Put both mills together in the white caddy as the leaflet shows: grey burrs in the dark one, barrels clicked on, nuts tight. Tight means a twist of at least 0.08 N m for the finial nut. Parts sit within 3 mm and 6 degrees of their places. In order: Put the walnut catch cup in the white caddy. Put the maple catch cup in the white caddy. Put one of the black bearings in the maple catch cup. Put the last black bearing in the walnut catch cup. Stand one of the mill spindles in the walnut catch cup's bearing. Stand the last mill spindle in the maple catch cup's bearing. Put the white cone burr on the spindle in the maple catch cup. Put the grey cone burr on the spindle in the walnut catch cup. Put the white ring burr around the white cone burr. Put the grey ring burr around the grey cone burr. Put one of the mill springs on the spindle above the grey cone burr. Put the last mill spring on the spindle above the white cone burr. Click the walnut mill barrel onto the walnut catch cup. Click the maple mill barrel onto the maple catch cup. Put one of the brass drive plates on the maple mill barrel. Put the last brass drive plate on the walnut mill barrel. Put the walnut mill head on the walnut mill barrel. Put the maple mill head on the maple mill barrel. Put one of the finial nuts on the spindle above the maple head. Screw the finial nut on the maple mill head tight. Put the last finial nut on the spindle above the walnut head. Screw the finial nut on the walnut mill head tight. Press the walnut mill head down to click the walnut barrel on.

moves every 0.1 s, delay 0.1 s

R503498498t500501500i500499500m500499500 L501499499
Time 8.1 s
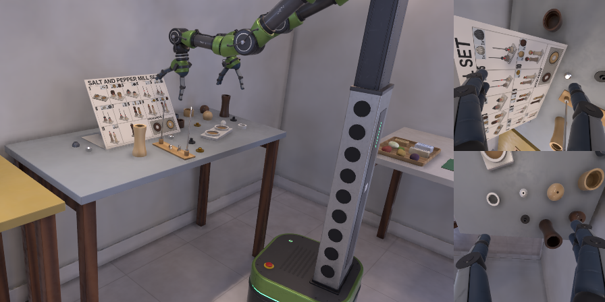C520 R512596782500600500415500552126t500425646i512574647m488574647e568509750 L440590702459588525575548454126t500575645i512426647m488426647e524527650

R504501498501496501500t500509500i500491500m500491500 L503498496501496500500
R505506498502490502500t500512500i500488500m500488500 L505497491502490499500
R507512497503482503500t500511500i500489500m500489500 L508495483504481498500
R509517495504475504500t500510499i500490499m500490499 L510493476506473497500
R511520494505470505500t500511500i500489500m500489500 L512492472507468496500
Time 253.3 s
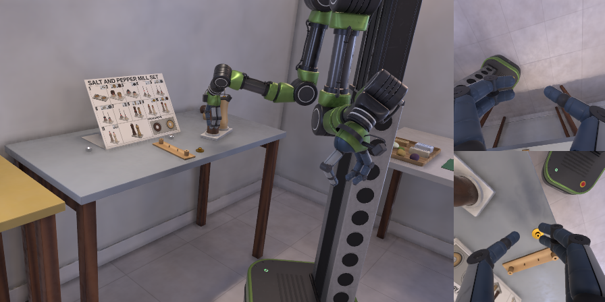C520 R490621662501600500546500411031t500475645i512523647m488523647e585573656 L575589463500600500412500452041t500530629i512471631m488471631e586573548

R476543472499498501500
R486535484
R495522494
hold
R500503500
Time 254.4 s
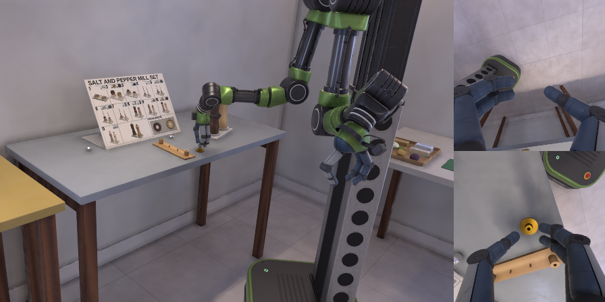C520 R482636653500600500548500412031t500475645i512523647m488523647e574572654 L575589463500600500412500452041t500530629i512471631m488471631e586573548

R501518501
R501517501
R501512500
hold
hold
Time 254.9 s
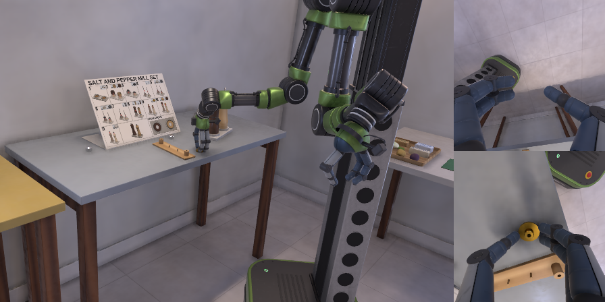C520 R482642653501600499548499412031t500475645i512523647m488523647e574572654 L575589463500600500412500452041t500530629i512471631m488471631e586573548

hold
Ri500495500m500495500
Ri500494500
Ri500494500m500495500
Ri500494500m500494500
Ri500499499m500495500
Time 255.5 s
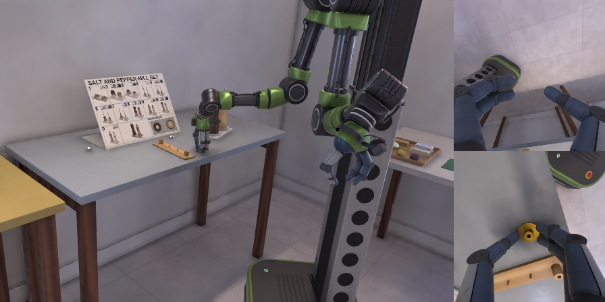C520 R482643653500600499548499412027t500475645i512519647m488519647e574572654 L575589463500600500412500452041t500530629i512471631m488471631e586573548

Rm500494500
R501500501t500504499i500496499m500498499
Rt500506498i500494498m500497498
Ri500494499m500497498
hold
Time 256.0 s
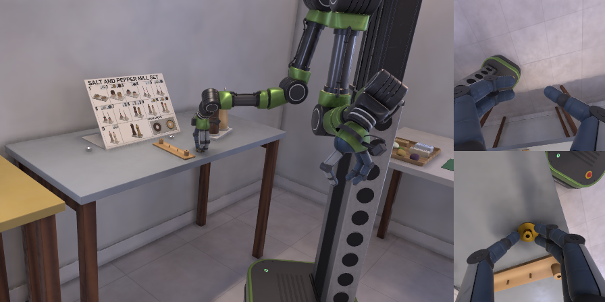C520 R482643653500600499548499412021t500477645i512515646m488515647e574572654 L575589463500600500412500452041t500530629i512471631m488471631e586573548

Rt500503500i500496499m500497499
Rt500504500i500495499
Rt500505499i500494498m500496499
hold
Rt500506498i500493497m500495498
Rt500507498i500492497m500494498
R501500501
R501498501t500509497i500491497m500493497
R501491501
R500481501t500510496i500490496m500491497
R501468505t500511496i500489496
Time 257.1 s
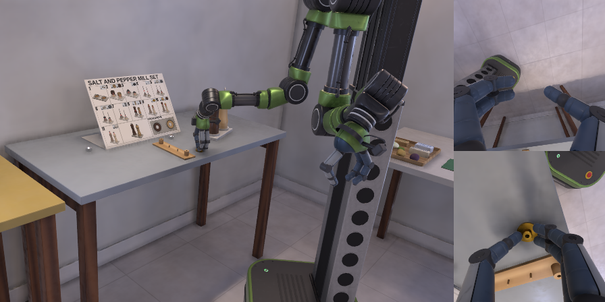C520 R482642653500600499548499412017t500480644i512514646m488514646e574572654 L575589463500600500412500452041t500530629i512471631m488471631e586573548

R502455514
R505446526t500513495i500488495m500489496
R507442539
R509442547
R509442551
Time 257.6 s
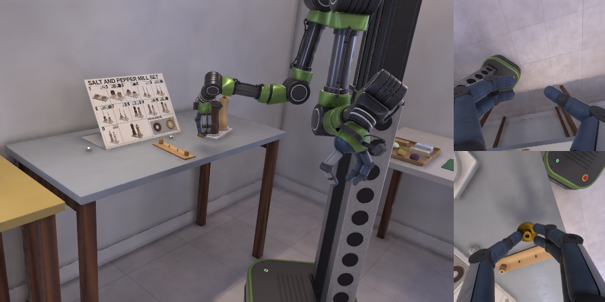C520 R483624660500600499548499412017t500480644i512514647m488514646e577572655 L575589463500600500412500452041t500530629i512471631m488471631e586573548

R509442551
R509442551501500499500
R509442551
R509442551
R509443551
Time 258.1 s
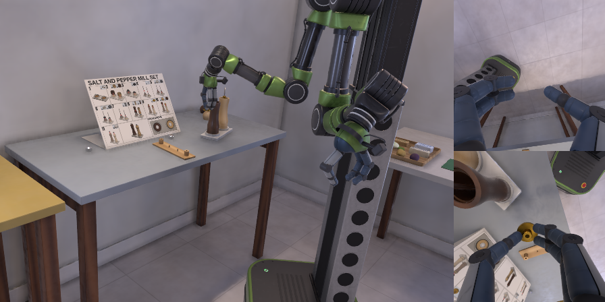C520 R487600680500600499548499412017t500480644i512514647m488514646e576572658 L575589463500600500412500452041t500530629i512471631m488471631e586573548

R509445550
R508457543
R506479531
R505497518
R503504509
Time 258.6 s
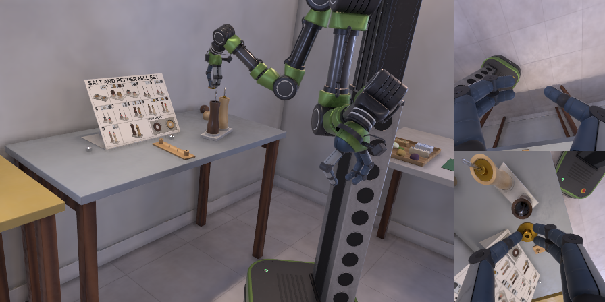C520 R490581699501600499548499412017t500480644i512514647m488514646e568570663 L575589463500600500412500452041t500530629i512471631m488471631e586573548

R502503503501500500500
hold
hold
hold
R502500501
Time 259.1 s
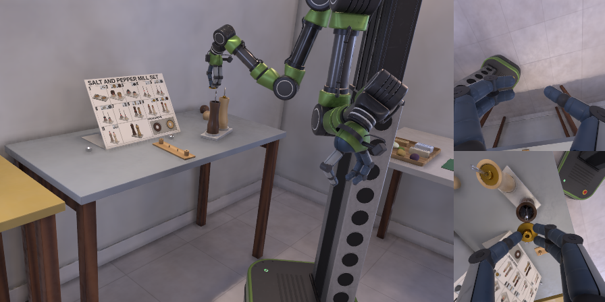C520 R490582701501600500548499412017t500480644i512514647m488514646e568570663 L575589463500600500412500452041t500530629i512471631m488471631e586573548

R504500502
R506501503
R507501504
R508501504499500500500
R507501504
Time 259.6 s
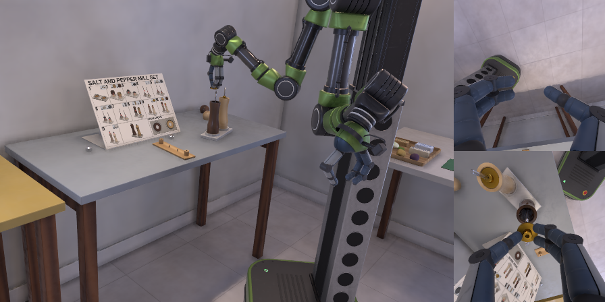C520 R492582702501600500548499412017t500480644i512514647m488514646e569571663 L575589463500600500412500452041t500530629i512471631m488471631e586573548

R507501503
R507501503
R506503503
R505505502
R503506502
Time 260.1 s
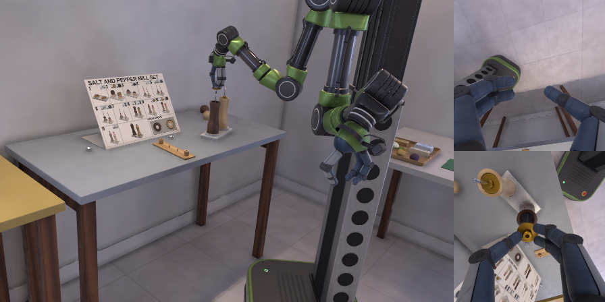C520 R494583703501600499548498412017t500480644i512514647m488514646e571571663 L575589463500600500412500452041t500530629i512471631m488471631e586573548

R503507501
R502507501
R502507501
R501506501
R501506500
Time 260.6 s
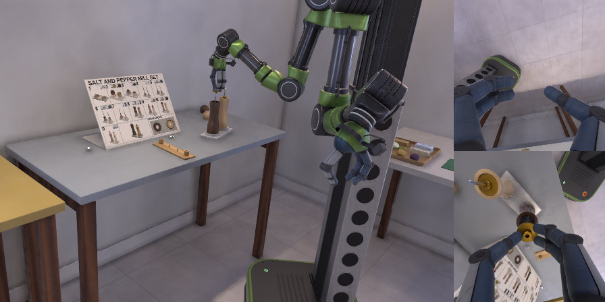C520 R495586704501600499548498412017t500480644i512514647m488514646e573571662 L575589463500600500412500452041t500530629i512471631m488471631e586573548

R501507500
R501507500
R501507501
R501507501
R502507500
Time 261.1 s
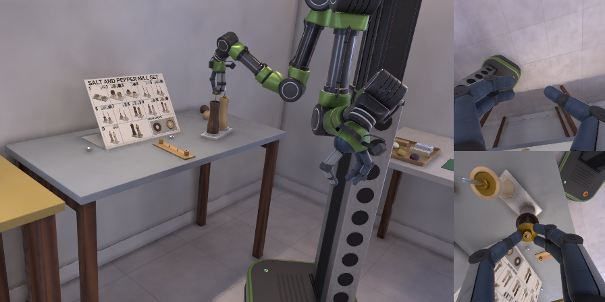C520 R495589704501600499548498412017t500480644i512514647m488514646e574572662 L575589463500600500412500452041t500530629i512471631m488471631e586573548

R502507500
R501507500
R501507500500500500500
R501507501
R501507501
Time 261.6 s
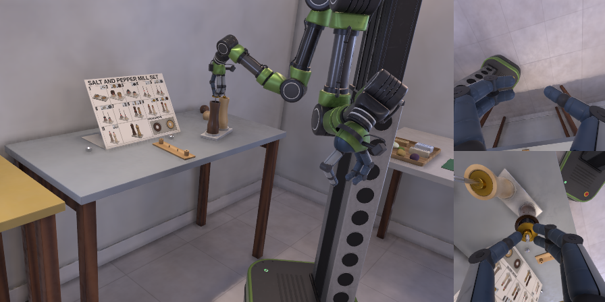C520 R495593704501600499548498412017t500480644i512514647m488514646e576572661 L575589463500600500412500452041t500530629i512471631m488471631e586573548

R501507501
R501507500
R501507500
R501507500
R501507500
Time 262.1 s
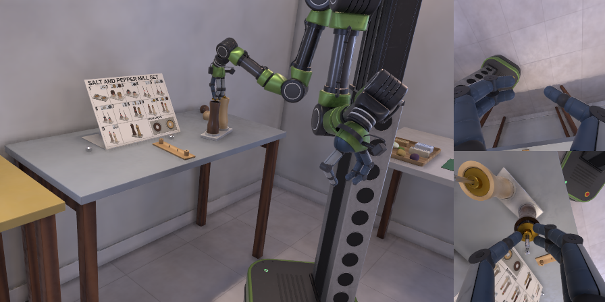C520 R495596704501600499548498412017t500480644i512514647m488514646e577572661 L575589463500600500412500452041t500530629i512471631m488471631e586573548

R501507500
R501507500
R501507500
R501505500
hold
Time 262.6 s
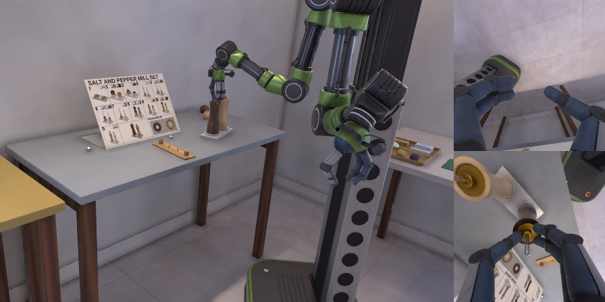C520 R495599704502600499548498412017t500480644i512514646m488514646e578572660 L575589463500600500412500452041t500530629i512471631m488471631e586573548

R501499500
hold
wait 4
Ri500488495
R501500501t500512496i500490496m500491496
Rt500505498i500498498m500499498
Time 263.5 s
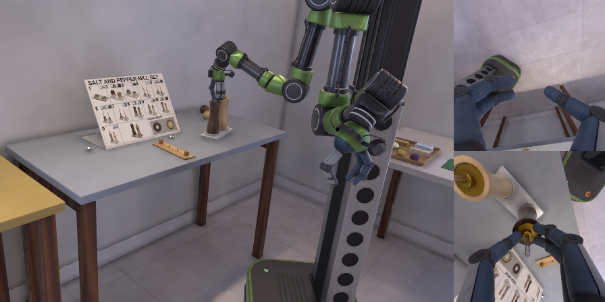C520 R495599704501600499548498412017t500480644i512514646m488514646e578572660 L575589463500600500412500452041t500530629i512471631m488471631e586573548

Rt500498501i500507500m500507500
Rt500496501i500509500m500509500
Rt500495502i500510501m500510501
Ri500506501m500505501
Ri500504501
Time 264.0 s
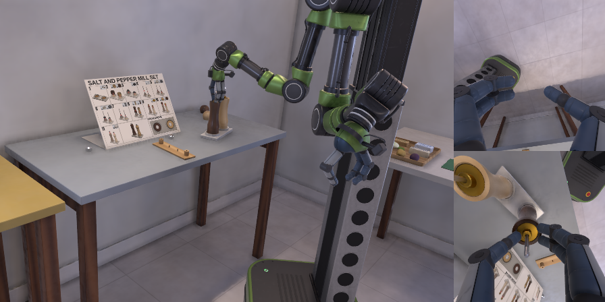C520 R495599704501600499548498412028t500478645i512522646m488522646e578572660 L575589463500600500412500452041t500530629i512471631m488471631e586573548

Rt500497501i500501500
R501494500
R501484500i500499500
R501470500t500498500
R502458500t500500499
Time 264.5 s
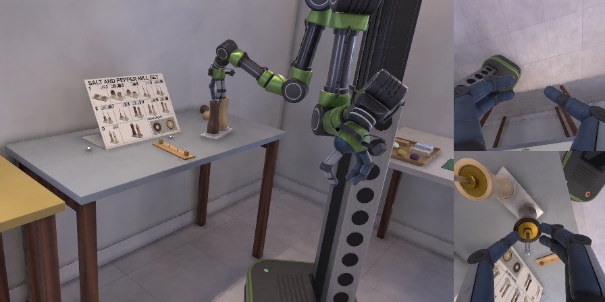C520 R495596704501600499548498412032t500475646i512524647m488523647e577572660 L575589463500600500412500452041t500530629i512471631m488471631e586573548

R502456500t500501500
R501461501
R501473501t500501500
R501485501
hold
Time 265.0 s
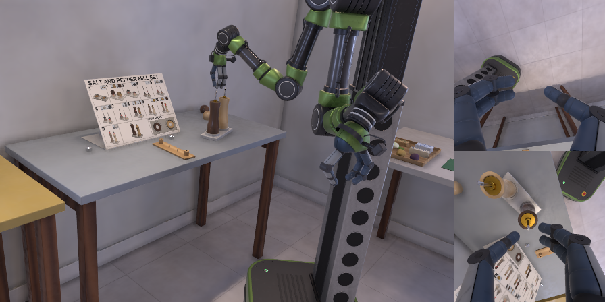C520 R495581704501600499548498412031t500475646i512523647m488523647e571571663 L575589463500600500412500452041t500530629i512471631m488471631e586573548

hold
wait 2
R501499500 L501499500
R501494500e499495500 L501494500e500495500
R501486500e499486500 L501486500e500487500
R501476500e498478501 L501477500e500478499
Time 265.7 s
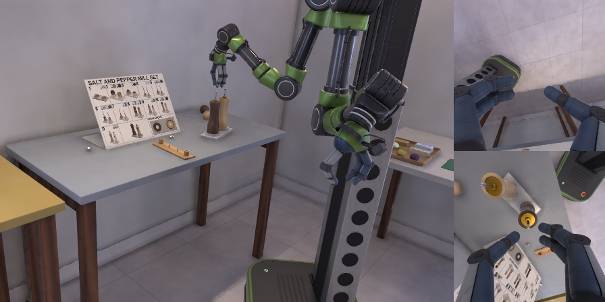C520 R495580704502600499548498412030t500476646i512523647m488523647e570570663 L575589463500600500412500452041t500530629i512471631m488471631e586573548

R501469500e497473501 L501470500e500474498
R501467500e497472501 L502467500e500473497
R501469500e498472501 L501469500e500473498
R501472500e499473500 L501471500e500473500
R501473500e500473500 L501473500e500473501
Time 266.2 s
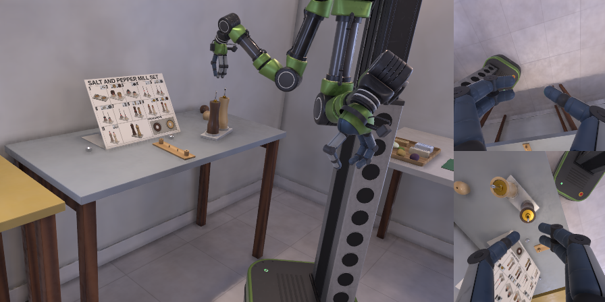C520 R495569704501600499548498412030t500476646i512523647m488523647e569560664 L575577463500600500412500452041t500530629i512471631m488471631e586563547

R501477500e502473499 L501477500e500473503
R502485501e503479499 L501485500e500478504
R502493501
L502498501
hold
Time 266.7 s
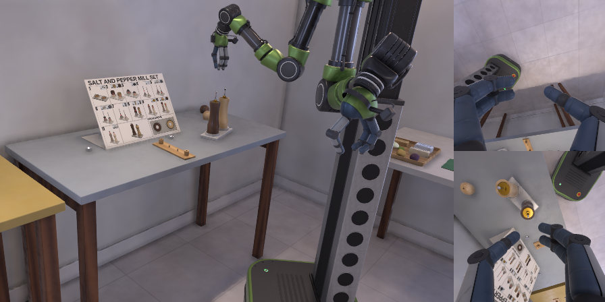C520 R495561704502600499548498412030t500476646i512523647m488523647e570551663 L575569463500600500412500452041t500530629i512471631m488471631e586553548

hold
hold
B501499499
B506494497
R501499500 B514486493
B523477489
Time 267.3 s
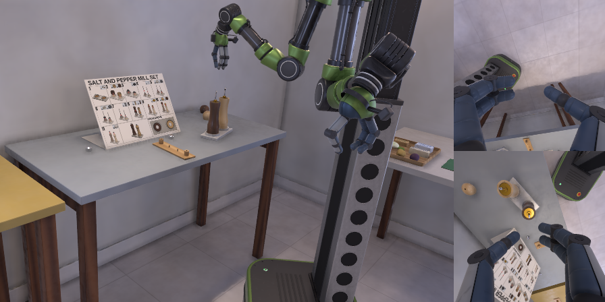C520 R495560706501600499547499412030t500476646i512523647m488523647e570551664 L573569464500600501412500452041t500530629i512471631m488471631e585553549

B531470484
B538463481
B542458479
B545454477
B546453476
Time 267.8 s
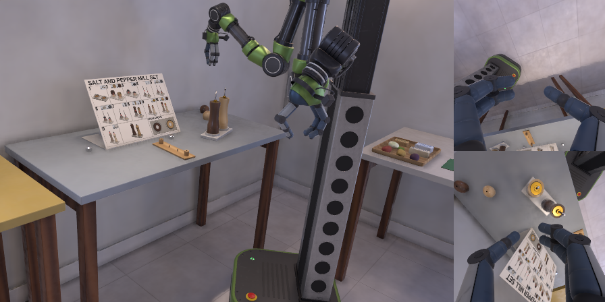C520 R483561733501600499541498409030t500476646i512523647m488523647e557551684 L546569487500600500409500458041t500530629i512471631m488471631e566553568

B546454476
B543456478
B539460480
B534466482
B527474486
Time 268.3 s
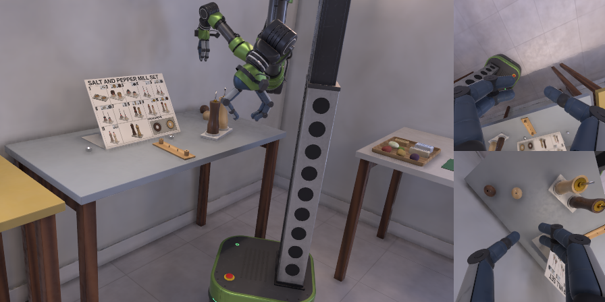C520 R472561767501600498534498406030t500476646i512523647m488523647e542551712 L515569517500600500406500466041t500530629i512471631m488471631e541553596

B518482490
B509491495
hold
hold
hold
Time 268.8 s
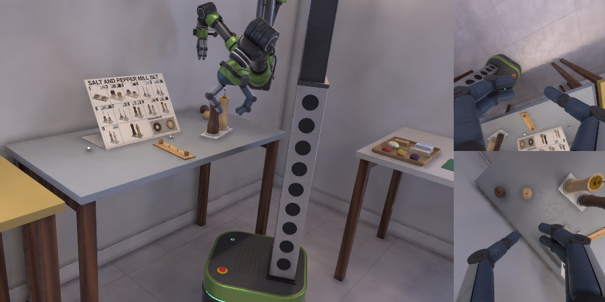C520 R470561776501600498531498405030t500476646i512523647m488523647e537551722 L506569525500600500405500468041t500530629i512471631m488471631e532553606

hold
hold
hold
hold
hold
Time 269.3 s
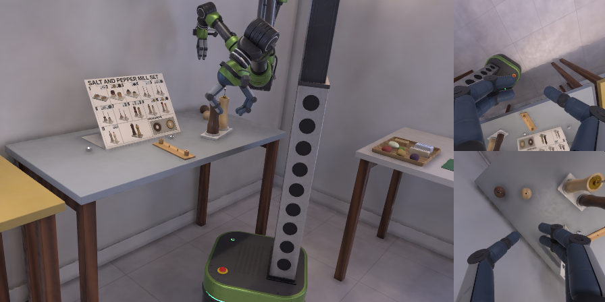C520 R470561776501600498531498405030t500476646i512523647m488523647e537551722 L506569525500600500405500468041t500530629i512471631m488471631e532553606

hold
hold
hold
hold
R501501502i500501500
